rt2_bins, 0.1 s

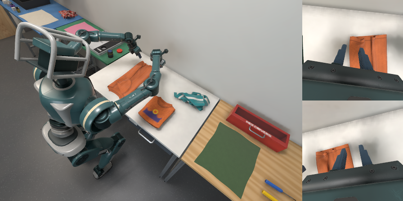R 709 -96 888, 50 16 -85, 9 -99 -13, 34. L 675 94 896, 43 -10 -90, -17 -98 3, 34. Base. Camera -128 -610 1690, 51 33 -80, 63 -77 9

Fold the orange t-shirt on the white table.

0 128 128 128 128 128 128 176 133 127 124 126 127 136 177 128 128 128
